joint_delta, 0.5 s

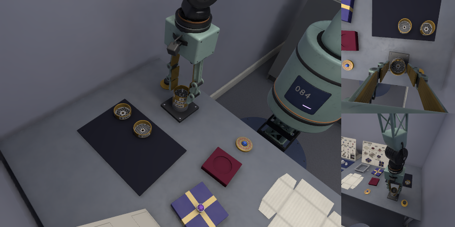R joints 31 37 133 0 10 -31, 503 -287 876, -1 0 -100, 0 -100 0, 69. Torso joints 152. Camera 920 43 1422, -46 -41 -79, -73 68 7

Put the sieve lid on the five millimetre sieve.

R500494500499506476507
